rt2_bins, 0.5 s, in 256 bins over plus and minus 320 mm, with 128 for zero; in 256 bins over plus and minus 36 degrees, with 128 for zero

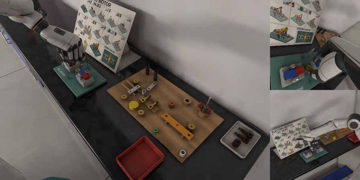R 644 51 82, -4 -6 -100, 41 -91 4, 15, tips 21 40 176, 22 90 177, 9 64 90, -14 60 80, -32 59 73. Base. Camera 185 -518 606, 60 33 -73, 47 -88 -1

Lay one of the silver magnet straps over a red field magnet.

0 128 128 131 128 128 128 224 128 128 128 128 129 128 128 127 132 128 127 132 129 127 131 128 128 128
